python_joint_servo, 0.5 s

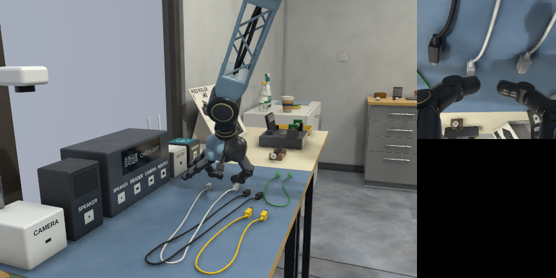R joints -2 52 -31 106 -12 18 6, 659 -360 36, 0 -48 -88, 98 -16 8, 22, tips 0 -21 164, 30 125 157, 0 24 160, -30 121 160. Torso joints 505. Camera 603 678 382, 11 -97 -21, -99 -11 -1
arm.servo_j([-0.043, 0.911, -0.534, 1.851, -0.208, 0.318, 0.100])
arm.gripper.move(0.022)
arm.move_thumb(0.000, -0.021, 0.164)
arm.move_index(0.030, 0.125, 0.157)
arm.move_middle(0.000, 0.024, 0.160)
arm.move_ring(-0.030, 0.121, 0.160)
torso.move(0.505)

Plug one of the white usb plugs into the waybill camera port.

arm.servo_j([-0.039, 0.912, -0.531, 1.837, -0.207, 0.330, 0.097])
arm.gripper.move(0.021)
arm.move_middle(0.000, 0.023, 0.160)
arm.move_ring(-0.030, 0.125, 0.157)
